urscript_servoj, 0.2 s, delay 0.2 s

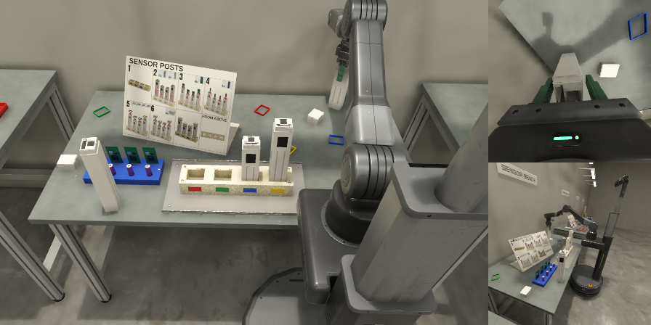R joints 3 74 32 0 75 -64, 788 -104 159, -1 0 -100, -87 49 1, 63. Torso joints 499. Base. Camera -469 282 926, 70 0 -72, 2 -100 2
servoj([0.0539, 1.2848, 0.5567, 0.0004, 1.3054, -1.1094])
rq_move(110)
set_torso([0.499])
set_base([0.000, 0.000, 0.0000])

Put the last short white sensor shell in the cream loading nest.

servoj([0.0523, 1.2739, 0.5675, 0.0003, 1.2991, -1.1034])
rq_move(177)
set_base([0.000, 0.000, -0.0001])
